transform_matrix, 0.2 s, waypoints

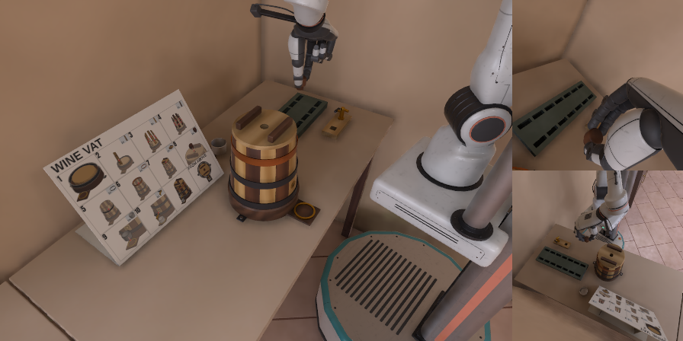R 467 180 1083, 1 0 -100, 48 -88 1, 21, tips 22 46 176, 33 87 177, 9 88 177, -15 60 79, -31 60 72. Camera -69 865 1533, 53 -51 -68, -69 -72 0
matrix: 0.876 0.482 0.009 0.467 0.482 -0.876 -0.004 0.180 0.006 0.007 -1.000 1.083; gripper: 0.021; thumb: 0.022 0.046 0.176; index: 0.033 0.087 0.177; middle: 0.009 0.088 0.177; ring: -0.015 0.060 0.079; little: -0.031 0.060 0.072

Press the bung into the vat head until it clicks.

matrix: 0.893 0.451 0.002 0.460 0.451 -0.893 0.001 0.218 0.002 0.000 -1.000 1.091; gripper: 0.006; thumb: 0.024 0.068 0.168; index: 0.031 0.077 0.174; middle: 0.008 0.077 0.173; ring: -0.014 0.060 0.080
